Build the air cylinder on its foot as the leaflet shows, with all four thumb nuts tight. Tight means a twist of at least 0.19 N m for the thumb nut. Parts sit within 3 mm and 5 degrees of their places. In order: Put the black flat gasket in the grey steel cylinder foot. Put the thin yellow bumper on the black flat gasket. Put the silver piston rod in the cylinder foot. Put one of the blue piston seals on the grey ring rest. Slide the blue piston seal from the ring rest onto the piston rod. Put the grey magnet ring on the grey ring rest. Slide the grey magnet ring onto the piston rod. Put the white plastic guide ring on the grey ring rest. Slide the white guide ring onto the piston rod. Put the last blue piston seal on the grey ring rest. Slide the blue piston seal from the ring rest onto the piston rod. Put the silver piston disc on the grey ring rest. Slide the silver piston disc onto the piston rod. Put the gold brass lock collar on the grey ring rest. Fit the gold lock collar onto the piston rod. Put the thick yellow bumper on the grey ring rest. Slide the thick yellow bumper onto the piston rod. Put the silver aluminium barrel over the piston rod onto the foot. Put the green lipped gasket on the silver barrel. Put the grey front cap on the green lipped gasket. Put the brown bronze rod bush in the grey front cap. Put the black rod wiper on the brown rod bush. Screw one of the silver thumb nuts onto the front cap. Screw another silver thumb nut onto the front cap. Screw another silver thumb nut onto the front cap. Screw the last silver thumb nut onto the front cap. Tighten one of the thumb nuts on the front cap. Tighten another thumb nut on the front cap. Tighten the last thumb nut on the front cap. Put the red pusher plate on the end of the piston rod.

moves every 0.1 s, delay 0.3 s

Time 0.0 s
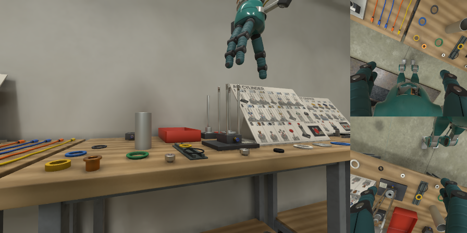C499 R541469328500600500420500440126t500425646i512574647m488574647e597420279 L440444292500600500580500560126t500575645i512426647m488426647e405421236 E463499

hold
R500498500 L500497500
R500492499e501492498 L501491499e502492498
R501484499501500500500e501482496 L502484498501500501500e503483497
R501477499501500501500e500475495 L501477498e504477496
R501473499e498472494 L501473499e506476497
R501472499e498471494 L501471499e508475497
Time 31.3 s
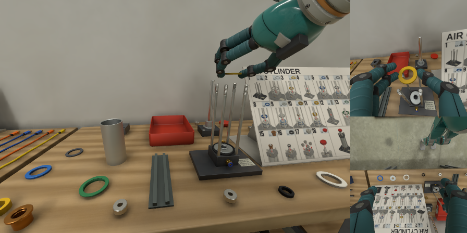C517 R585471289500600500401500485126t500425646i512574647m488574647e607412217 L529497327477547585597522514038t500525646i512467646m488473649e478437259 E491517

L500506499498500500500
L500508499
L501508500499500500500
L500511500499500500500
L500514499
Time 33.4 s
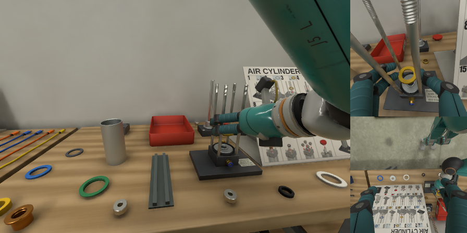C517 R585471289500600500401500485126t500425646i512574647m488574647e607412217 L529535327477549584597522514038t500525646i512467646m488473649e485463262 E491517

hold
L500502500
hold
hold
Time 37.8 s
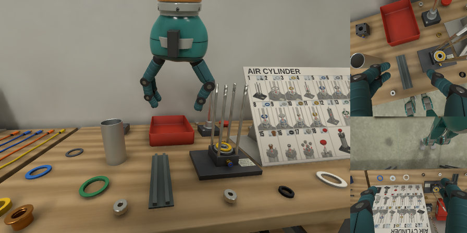C517 R585471289500600501401500485126t500425646i512574647m488574647e607412217 L492511319500594534597508477074t500546646i512455647m488454647e427438268 E491517

L472489512487505501500
L475491508489504501500
L478493506491503501500
L482495506494503501500
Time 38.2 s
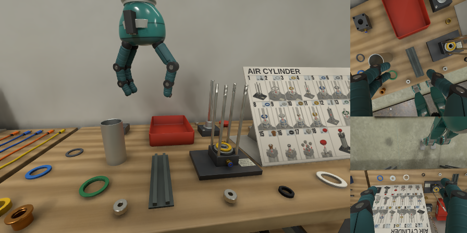C517 R585471289500600500401500485126t500425646i512574647m488574647e607412217 L478506325502599510595502468074t500546646i512455647m488454647e422442268 E491517

L489497503497502501500
L496499501
hold
hold
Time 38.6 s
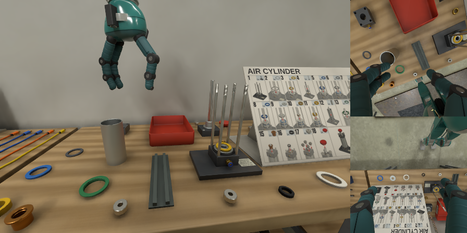C517 R585471289500600500401500485126t500425646i512574647m488574647e607412217 L470503326501600500593499463074t500546646i512455647m488454647e422444269 E491517

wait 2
B501499500
B505495500
B510489499
B515483499
B520478499
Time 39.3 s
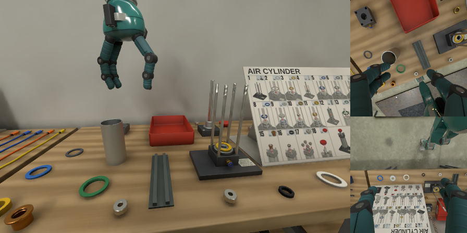C517 R585471289500600501401500485126t500425646i512574647m488574647e607412218 L470503327501600500593499464074t500546646i512455647m488454647e423444270 E491517

B524473498
B527469498
B529467498
B530465498
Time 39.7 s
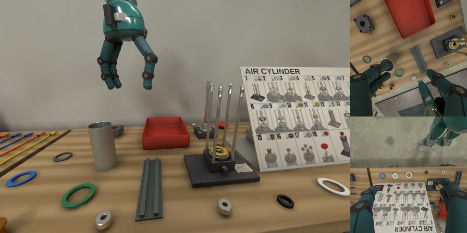C517 R585471289500600501401500485126t500425646i512574647m488574647e608412219 L470503327501600500593499464074t500546646i512455647m488454647e424444271 E491517

B531464498
B532465498
B531466498
B528468498
